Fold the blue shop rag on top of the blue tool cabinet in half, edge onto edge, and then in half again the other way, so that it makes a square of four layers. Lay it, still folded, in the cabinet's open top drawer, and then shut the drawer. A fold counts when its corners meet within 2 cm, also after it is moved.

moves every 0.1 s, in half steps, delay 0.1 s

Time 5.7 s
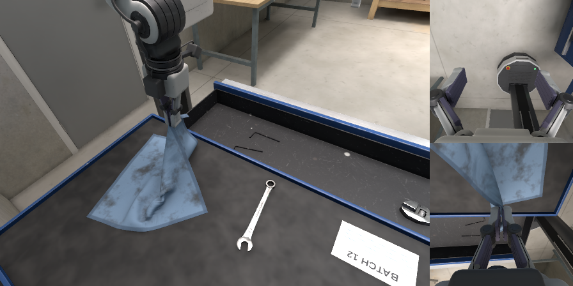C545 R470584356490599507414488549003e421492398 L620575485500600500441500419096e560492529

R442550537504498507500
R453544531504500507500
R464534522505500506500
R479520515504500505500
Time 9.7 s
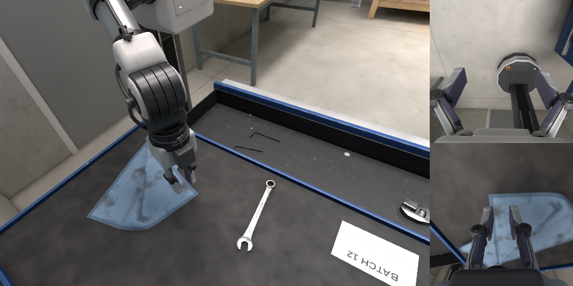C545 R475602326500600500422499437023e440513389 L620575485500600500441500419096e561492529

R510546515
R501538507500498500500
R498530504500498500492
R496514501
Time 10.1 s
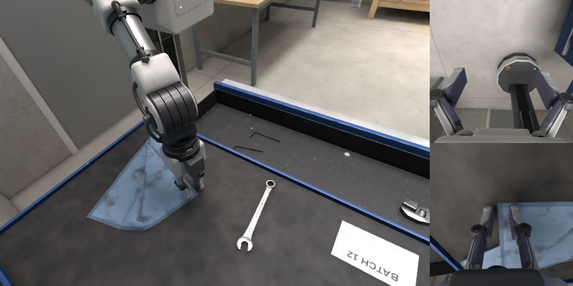C545 R478613329500600500423500436023e444516388 L620575485500600500441500419096e560492529

R493506501500500500487
R492506499
R490506498502500499495
R490506498
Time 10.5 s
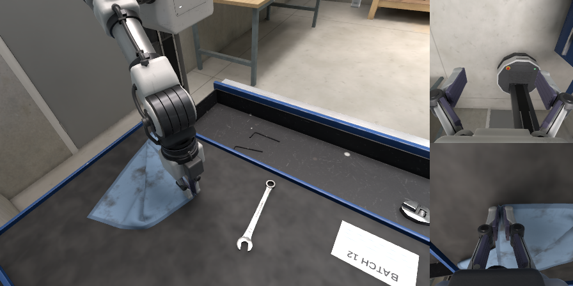C545 R477613328500600500423500436005e444518388 L620575485500600500441500419096e560492529

R490504498
hold
R494502499 L498498501
R497502503
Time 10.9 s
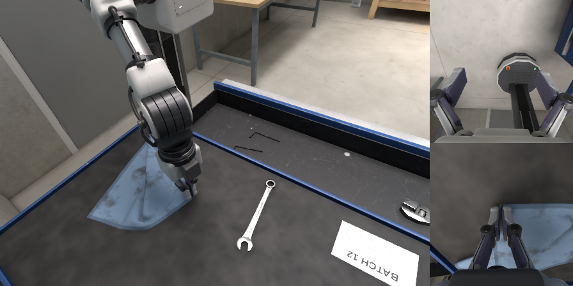C545 R476613327501600500423501436003e443518387 L620575485500600500441500419096e561493529

hold
hold
R491484502500516500500
R482466500500530500500
R465448495500538500500
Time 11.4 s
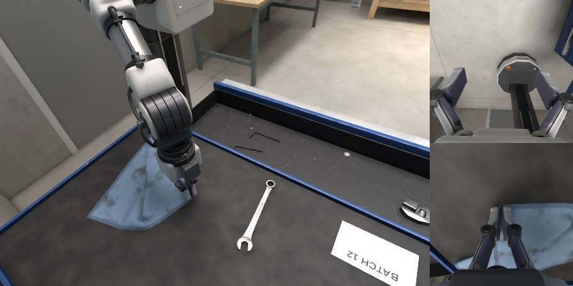C545 R476613327501600500421500438003e442518387 L620575485500600500441500420096e560492529

R451442494500540500500
R438440494500540500500
R433440491501540502500
R429440489501538502500
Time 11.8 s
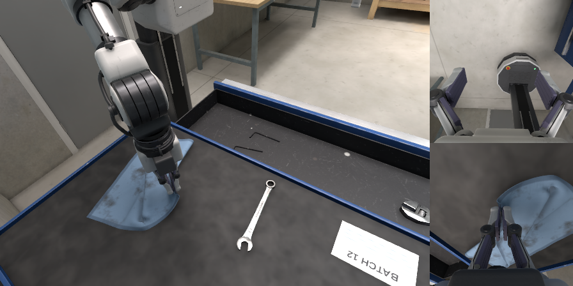C545 R467603325501600500408501461003e432512388 L620575485500600500441500419096e560492529

R430442487501538502500
R423452488500538503500
R416468489500540503500
R411490493501540502500
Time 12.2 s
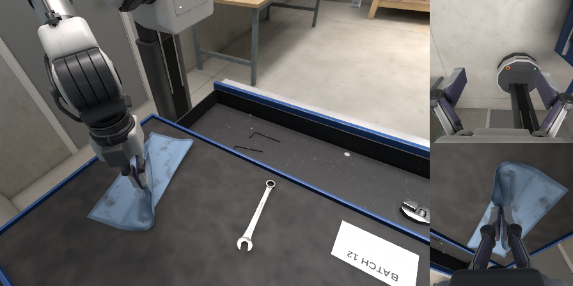C545 R453592322501600500401501487003e419509388 L620575485500600500441500419096e561492529

R411508495500538500500
R416524499498538501500
R428532500500538503500
R442536501501540502500
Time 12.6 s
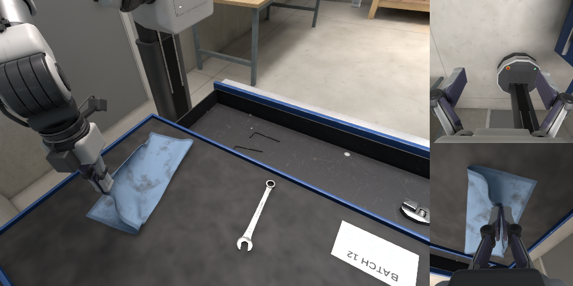C545 R436593320502600500401502513003e404514389 L620575485500600500441500419096e561492529

R456534503501538502500
R474522503498524501500
hold
hold
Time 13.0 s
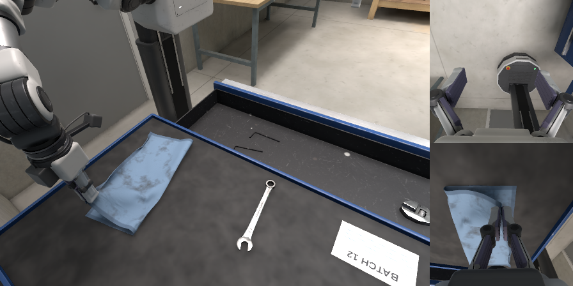C545 R427600319501600500407501536003e398519389 L620575485500600500441500419096e561493529

R499496506
hold
hold
hold
R498496507
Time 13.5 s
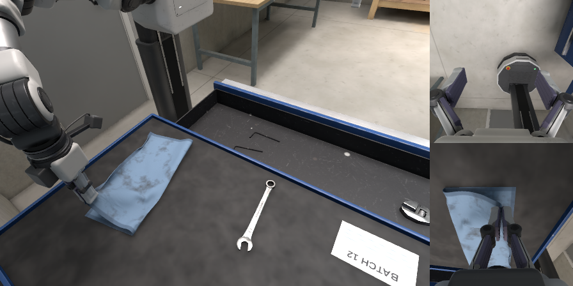C545 R427600319501600500407501536003e398519389 L620575485500600500441500419096e561493529

hold
hold
hold
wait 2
R489512506500502500500
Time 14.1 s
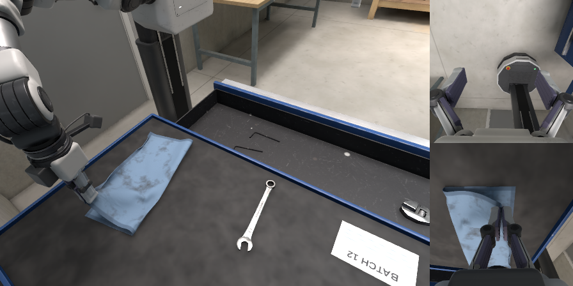C545 R427600319501600500407501536003e398519389 L620575485500600500441500419096e561493529

R479526509
R475538510501502502500
R478540508501502502500
R485536507
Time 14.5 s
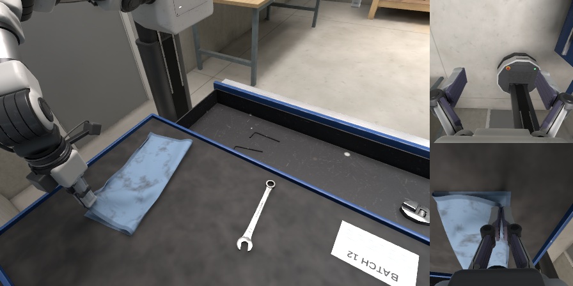C545 R423606320500600500407500537003e396522389 L620575485500600500441500419096e561493529

R492528506500502500511
R492512506
R491498508500502500516
R491490508
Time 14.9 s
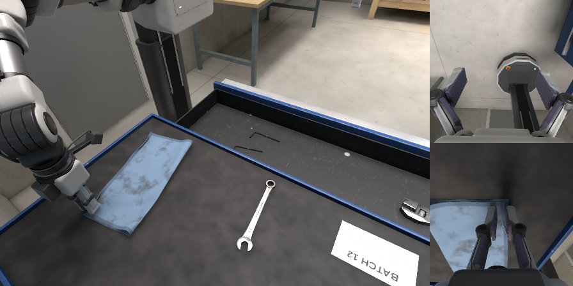C545 R422611320500600501408500538017e396524388 L620575485500600500441500419096e561493529

R494484508
R495478507
R498474507500496500505
R501466504500472500500
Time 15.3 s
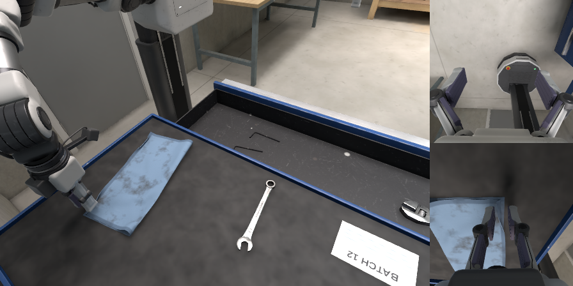C545 R421609321500600501408500539019e394524389 L620575485500600500441500419096e561493529

R504458502500446500500
R509450498499428498500
R516450494499424498505
R525456490500424500500
